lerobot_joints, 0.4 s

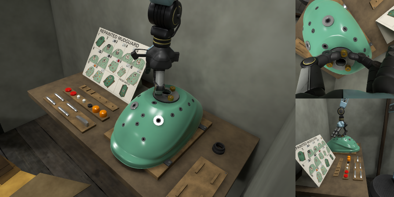R joints 16 55 9 105 -21 22 -36, 690 -93 210, 0 0 -100, 71 71 0, 19, tips 0 -23 158, 30 124 158, 0 20 160, -30 124 157. Torso joints 762. Base. Camera 148 -490 626, 64 52 -57, 66 -74 7
{"j1.pos": 15.6, "j2.pos": 54.5, "j3.pos": 9.3, "j4.pos": 104.7, "j5.pos": -20.8, "j6.pos": 22.3, "j7.pos": -35.6, "grip.pos": 12, "thumb_x.pos": 0.0, "thumb_y.pos": -22.6, "thumb_z.pos": 158.0, "index_x.pos": 30.3, "index_y.pos": 124.1, "index_z.pos": 157.5, "middle_x.pos": 0.0, "middle_y.pos": 19.7, "middle_z.pos": 159.7, "ring_x.pos": -30.3, "ring_y.pos": 124.4, "ring_z.pos": 157.2, "t1.pos": 762.4, "forward.pos": 0.0, "left.pos": 0.0, "turn_left.pos": 0.0}

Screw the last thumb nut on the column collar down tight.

{"j1.pos": 23.5, "j2.pos": 56.1, "j3.pos": 19.4, "j4.pos": 104.9, "j5.pos": -38.8, "j6.pos": 25.8, "j7.pos": -69.2, "grip.pos": 12, "thumb_x.pos": 0.0, "thumb_y.pos": -22.2, "thumb_z.pos": 157.9, "index_x.pos": 30.3, "index_y.pos": 123.7, "index_z.pos": 158.0, "middle_x.pos": 0.0, "middle_y.pos": 19.5, "middle_z.pos": 159.8, "ring_x.pos": -30.3, "ring_y.pos": 124.6, "ring_z.pos": 157.6, "t1.pos": 762.4, "forward.pos": 0.1, "left.pos": 0.0, "turn_left.pos": 0.0}
